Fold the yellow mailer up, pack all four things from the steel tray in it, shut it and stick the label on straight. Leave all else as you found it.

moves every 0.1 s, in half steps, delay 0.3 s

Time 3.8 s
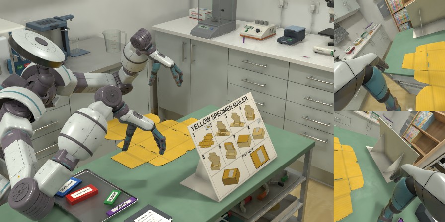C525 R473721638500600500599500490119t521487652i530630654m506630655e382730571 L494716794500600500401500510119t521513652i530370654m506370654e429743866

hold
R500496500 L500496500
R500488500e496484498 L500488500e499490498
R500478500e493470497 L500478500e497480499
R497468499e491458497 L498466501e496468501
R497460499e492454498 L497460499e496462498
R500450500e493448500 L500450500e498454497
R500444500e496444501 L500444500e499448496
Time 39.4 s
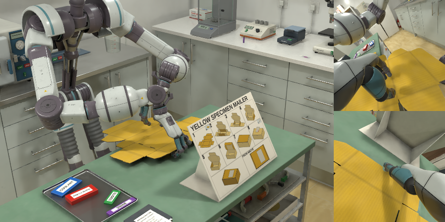C525 R496753693478596515567526431000t583618599i533601630m506606638e376704687 L477747753498600498565503576040t521472653i529411655m506411654e511717879

L545500456
L545502453
L545506453
L542506458
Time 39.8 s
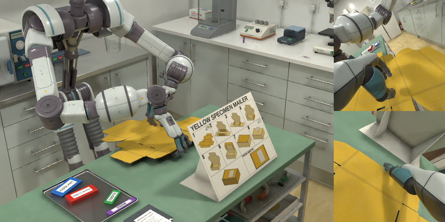C525 R496753693478596515567526431000t583618599i533601630m506606638e376704687 L486745745495600495565507575041t521472653i529411655m506411654e512717872

L533506466
L519506478
L509508492
R500500500 L502512499
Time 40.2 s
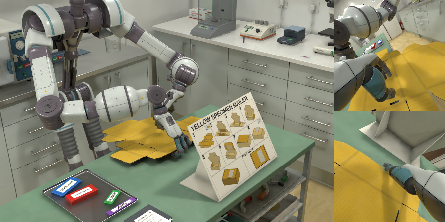C525 R496753693478596515567526431000t583618599i533601630m506606638e376704687 L495746736495600495565507575041t521472653i529411655m506411654e513716864

L500512500
L500514500
L502514499
L502514499
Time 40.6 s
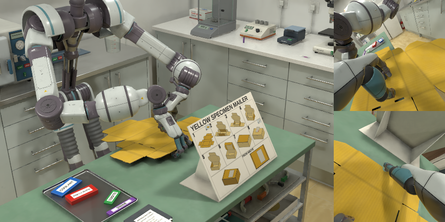C525 R496753693478596515567526431000t583618599i533601630m506606638e376704687 L496748734496600495565507575041t521472653i529411655m506411654e513717863

L500516500
L500516500
L500518500
L500518500t501500501
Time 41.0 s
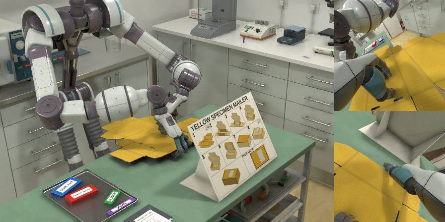C525 R496753693478596515567526431000t583618599i533601630m506606638e376704687 L497750733496600495565506575040t521472653i529411655m506411654e512717863

L500518500
hold
Ri499498499 L500518500m500501501
hold
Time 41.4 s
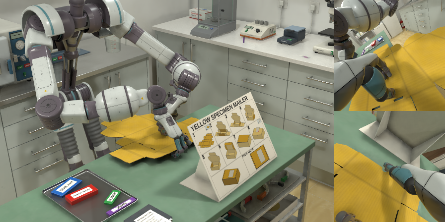C525 R496753693478596515567526431000t583618599i533602630m506606638e376704687 L497751733497600495565506575040t521472653i529411655m506411654e512717863

Lm500501500
Ri500497499
hold
R502494499 Lt501501501
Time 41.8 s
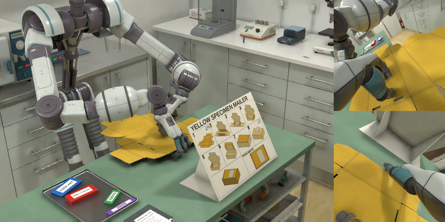C525 R496754693477596515567527431000t583618599i533602630m506606638e376705687 L497751733497600496565505575040t521472653i529411655m506412655e512717863

R499492503 Lt501501500
R498488504
R496486505
R497484507i501497498
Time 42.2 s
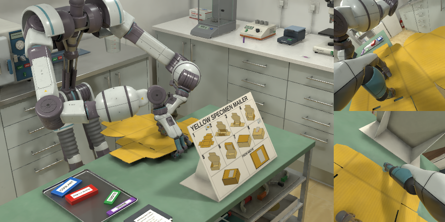C525 R496753693478596515567526431000t583618599i533601630m506606638e376704687 L497751733497600496565505575040t521472653i529411655m506412654e512717862

R498484508 Lm500499501
R498484511 Lt501501501
R499486513i500496499
R497486514
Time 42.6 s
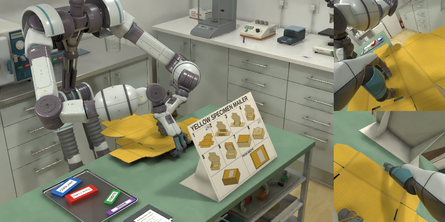C525 R495750694478596515567526431000t583618599i533602630m506606638e375704686 L496751733497600496566505575040t521473653i529411655m506413654e512717863

R496488515i500495499 Lm499498501
R494488516
R494490516
R493488519
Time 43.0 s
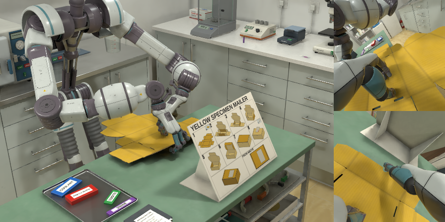C525 R494748695478596515567526430000t583618599i533602630m506606638e375704686 L497751733497600496566505575040t522472653i529411655m506412654e512717863

R493488522i500495499 Lm500498500
R493490519
R494494516
Lt499503500
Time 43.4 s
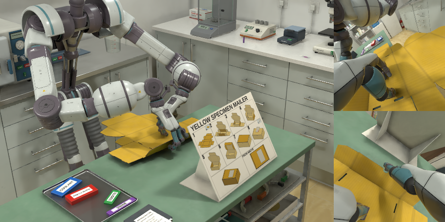C525 R493746698478596515567526430000t583618599i533601630m506606638e374704686 L497751733497600496565505575040t522472653i529411655m505412655e512717863

R500500507
Lm500501500
Lt498504501i500501500
Ri500497499
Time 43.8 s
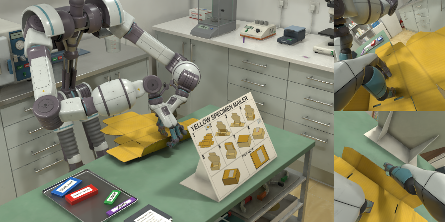C525 R491745700478596515567526430000t583618599i533600630m506606638e374704686 L496751733497600496565505575040t523471653i529411655m505410655e512718863

R501502504500500500500 Li501501499
R501504509501502502500 Lt497504501
R501506516504506502500 Lt497505501
R500506522505508504500i501498499
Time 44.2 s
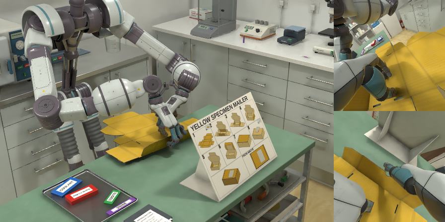C525 R491745701478596515567526430000t583618599i533600630m506606638e374704686 L496751733497600496565505576039t523471653i530412655m505411655e512718863

R499506524505506504500 Li499499501
R498502523505502504500 Lt496505501
R499502520506500506500 Lt496506500
R499502520504500507500 Lt495506500
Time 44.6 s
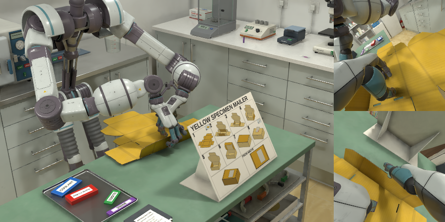C525 R491746704477595519563530428000t583618599i533601630m506606638e376705687 L496752733496600496565505576039t523471653i530412654m505411655e512718863

R501502519504498507500
R499502520506498506500
R501502519506498506500i500497500 Lt494505501
R500504522506500506500e510498501
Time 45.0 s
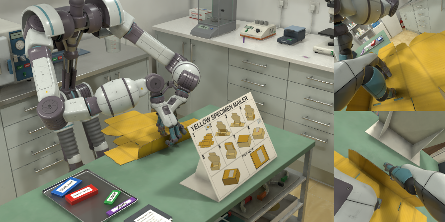C525 R491745708474594522561534428000t583618599i534601629m506606638e378706688 L496752733496600496565505576041t523473653i529412655m505411655e512718863

R500506522506498506500
R500508522507498507500 Lt494504500
R502508521507498507500i500496500
R502508518506498506500 Lt493503500
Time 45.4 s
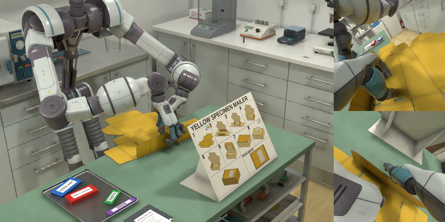C525 R491745711471592526560539430000t583618599i533601629m506606638e380705689 L496752733496600496565505576041t522473654i529412655m505411655e512718863

R502506513505498504500
Ri500497500
hold
Ri500498500 Lt493503500
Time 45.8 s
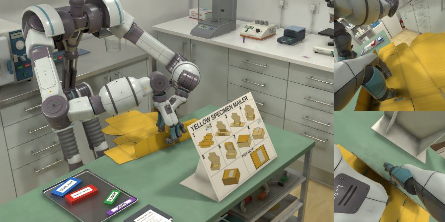C525 R491745714468590529559543432000t583618599i533600629m506606638e382706690 L496752734496600496565505576041t522473653i529412655m505411655e512718863

hold
R501506502501500502500
R501504502500502500500i500498501 L504512499498500501500
R503502501500504500500 L504512499502500499500
R503500498500504500500 L503512498502502496500t493503500
R506500494498506501500 L505512497504502495500
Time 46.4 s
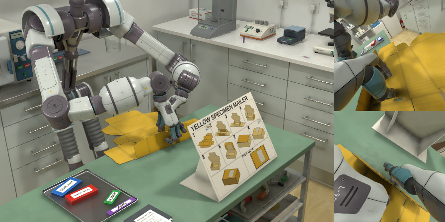C525 R491745714468590530558543431000t583618599i533600630m506606638e382706690 L496752734496600496565505576041t522473653i529412655m505411655e512718863

R508500490496504498500 L502512496504500495500
R508502487495502496500i500498499 L501512497505500497500
R508504483495500496500 L502512499505502497500
R507506481495498496500 L503512501505502497500t500501500
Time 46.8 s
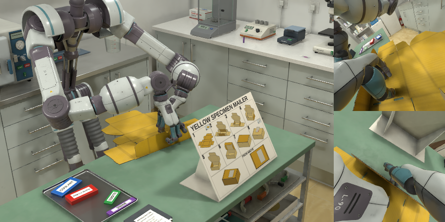C525 R492744713470591529556542429000t583618599i533600631m506606638e383706690 L496752733500600500565500576041t520473653i529412655m505411655e513717861

R510506479495498496500i500499499 L503512501504500495500t505498500
R509508477495500496500 Li500499500
R510508479496500498500 Lt504498500
R508508483496500498500
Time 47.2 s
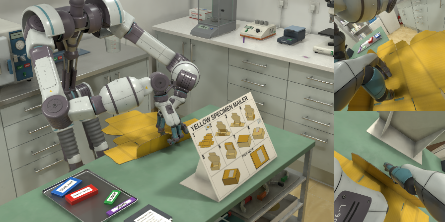C525 R494745709473593526558537428000t583618599i533599630m506606638e382705689 L496752733501600502565498576043t517475653i530412655m505411655e513716859

Lt501499500
R502504496i500501500
hold
R502502499i500501501 Li500499501
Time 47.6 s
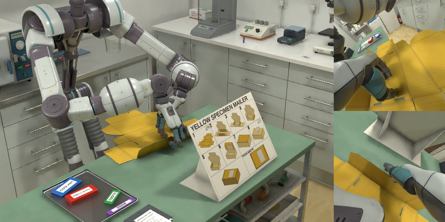C525 R495746706474594524558535427000t583618599i533599629m506606638e382705689 L496752733502600502565497576041t521473653i530412654m505411654e513716859

hold
Lm501501500
hold
R504504499500502500500
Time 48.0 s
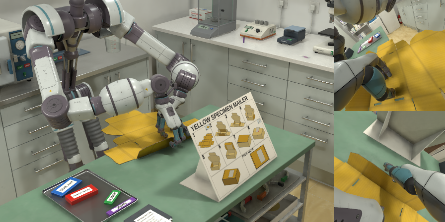C525 R495746706474594524558535427000t583618599i533601630m506606638e382705689 L496752733502600502565497576040t521473653i530412655m505411655e513716859

R509508499 Li500498500
R515510497500504500500 Lm499499500
R522512497500504500500
R527512501
R529512507
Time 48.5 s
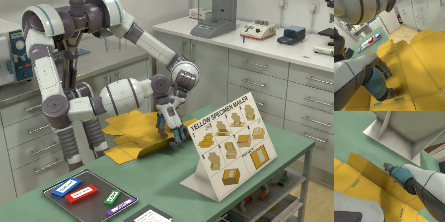C525 R496747706475594524558535426000t583618599i533601630m506606638e383705690 L496752733502600502565497576040t521473653i530412654m506412654e513716859

R529508512
R528506513 Li500498501
R521504510
hold
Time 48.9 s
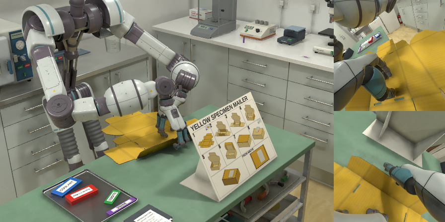C525 R501749706475594525556535425000t583618599i533601630m506606638e388706692 L496752733502600502565497576040t521473653i530412654m506412654e513716859

hold
hold
R502502499 L501506502
L502500503i500498501
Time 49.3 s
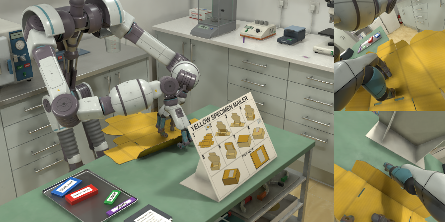C525 R505749708475594524556535425000t583618599i533601630m506606638e391706694 L496752733502600502565497576041t521473653i530412654m505411654e513716859

L501492502
L501488502499502498500
L493490504494508494500i500501500
L488496511486514490500i500502499
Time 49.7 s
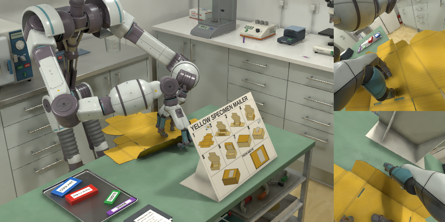C525 R505749708475594524556535425000t583618599i533601630m506606638e391706694 L496752733502600503565497576041t521473653i530411655m505411654e514716859

L481500518481520486500
L480500521477524484500
L481500518477524484500
L484504516481520486500
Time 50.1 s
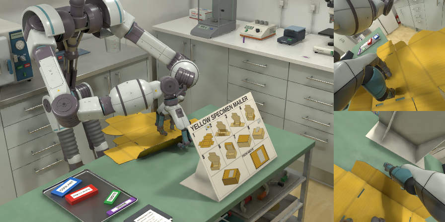C525 R505749708475594524556534425000t583618599i533601630m506606638e391706694 L495750734507600496570498571041t521473653i530412655m505411654e514716863

L489506509
L496510505496504498500
L498512501
L498514501
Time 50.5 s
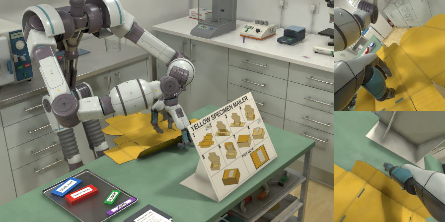C525 R505749708475594524556534425000t583618599i533601630m506606638e391706694 L492750737516597480580499560040t521473653i530412654m505411654e513717870

L498512501
L501512502
L501512502
Li501499501
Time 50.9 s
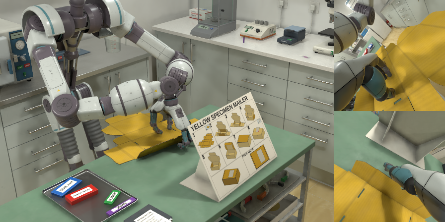C525 R505749708475594524556534425000t583618599i533601630m506606638e391706694 L491751737516597479580500560040t521473653i530413654m505411654e512717871

Li501498501
hold
hold
R497494502
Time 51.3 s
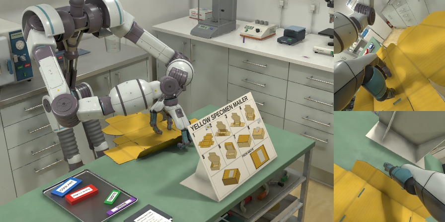C525 R505749708475594524556534425000t583618599i533601630m506606638e391706694 L491752737515597479580501560040t521473653i529413654m505411654e512717871

R494488506
R491484508 Li501497501
R489482509e494492492
R486482512501500502500e494492492
R484484513504500502500
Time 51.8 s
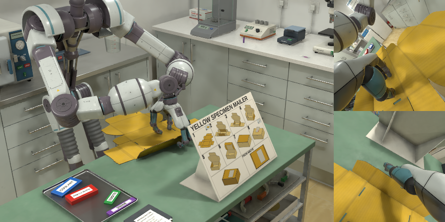C525 R504748709475594524556534425000t583618599i533601630m506606638e390706693 L491752737515597479580501560040t521473653i529413654m505411654e512718871

R484488516505500504500i500499499
R484492516505500504500i500499499 Li502497501
R484494516 Li502496501
R484496513504500502500
